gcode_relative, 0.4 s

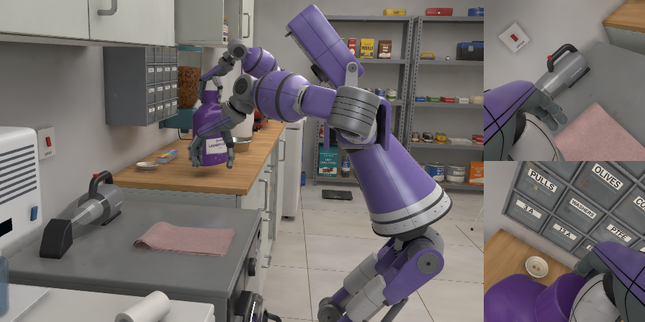R 598 -311 339, 0 0 -100, 99 -10 0, 45, tips 17 10 124, 18 72 126, 2 68 126, -12 60 122. L 444 302 228, -1 0 -100, -98 18 1, 71, tips 15 -4 124, 21 -90 125, 4 -90 125, -12 -91 122. Camera 176 1543 502, 15 -97 -21, -99 -16 2

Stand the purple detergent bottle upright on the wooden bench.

T1 G91 G1 X10.9 Y-73.2 Z-8.3 A-0.2 B0.1 C-3.4 S30.8
T2 G91 G1 X25.3 Y17.0 Z-50.5 A-0.1 B-0.1 C-4.9 S71.2
